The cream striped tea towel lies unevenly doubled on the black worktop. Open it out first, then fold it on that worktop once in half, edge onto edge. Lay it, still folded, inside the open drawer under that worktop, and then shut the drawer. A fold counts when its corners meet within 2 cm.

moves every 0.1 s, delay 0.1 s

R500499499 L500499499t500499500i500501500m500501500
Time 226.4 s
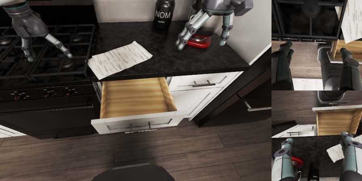C553 R555550342500600500401500488126t500425646i512574647m488574647e627510280 L414575355500600500599500512126t500575645i512426647m488426647e369531269

R493502503500505500500t500506500i500494500m500494500 L512503494499500500500t500494500i500506500m500506500
R483507509500512500500t500512500i500489500m500489500 L530510486498500500500t500488500i500512500m500512500
R476511513500517500500t500511500i500489500m500489500 L542515480497500500500t500489500i500511500m500511500
R474512514500518501500t500509499i500490499m500490499 L545516480496500499500t500490500i500511500m500511500
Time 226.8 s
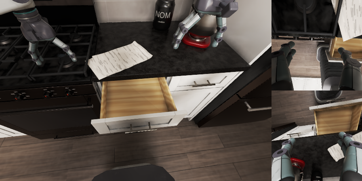C553 R550552345500600499400500500114t500434646i512565647m488565647e624509282 L422578351500600498599500512114t500566646i512435647m488435647e370531270

R474512514500519501500t500507500i500489500m500489500e477490516 L546516480496500499500t500493500i500511500m500511500e512499514
R475512513500519501500t500506500i500489500m500489500 L544516479496500499500t500495500i500511500m500511500
R474511513501518501500t500506500i500488500m500488500 L544515479496500499500t500495500i500511500m500511500
R474511513501518501500t500506500i500489500m500489500 L544516479496500499500t500494500i500511500m500511500
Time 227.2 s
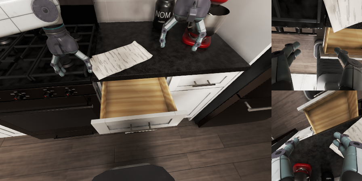C553 R539558351499600499404499528092t500443646i512552647m488552647e615505289 L441586342501600492599500512092t500557646i512448647m488448647e374531275

R474512514500519501500t500507500i500496500m500496500 L546516479496500499500t500492500i500511500m500511500
R475512514500519501500t500508500i500496500m500496500e473495516 L545516480496500499500t500491500i500511500m500511500e520501520
R475512514501518500500t500508500e472495514 L544515480497500500500t500491500i500505500m500505500
R473511513501518501500t500505500i500492499m500492499e471497515 L545516479497500500500t500491500i500505500m500505500
